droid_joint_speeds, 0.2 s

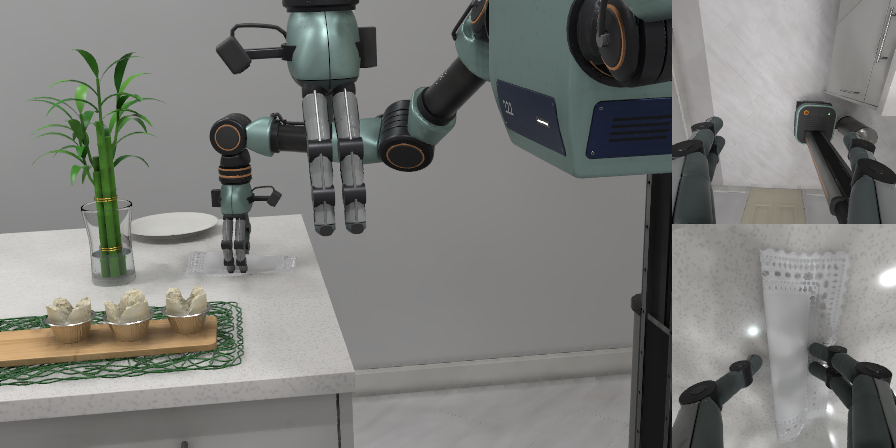R joints 22 43 67 39 -95 -93, 488 -564 927, 0 -1 -100, 21 98 -1, 50, tips 0 -33 146, 12 35 146, -12 35 146. L joints -6 142 118 -44 63 -71, 411 361 1249, 0 0 -100, 0 -100 0, 126, tips 0 75 145, 12 -74 147, -12 -74 147. Torso joints 812. Camera 485 1097 1415, -10 -96 -25, -99 12 -4

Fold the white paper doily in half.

[0.01, 0.02, -0.04, 0.01, 0.02, -0.03, 0.35, 0.000, -0.048, 0.003, 0.000, 0.067, -0.003, 0.000, 0.067, -0.003, 0.00, 0.00, 0.00, 0.00, 0.00, 0.00, 0.00, 0.000, 0.000, 0.000, 0.000, 0.000, 0.000, 0.000, 0.000, 0.000, 0.000]
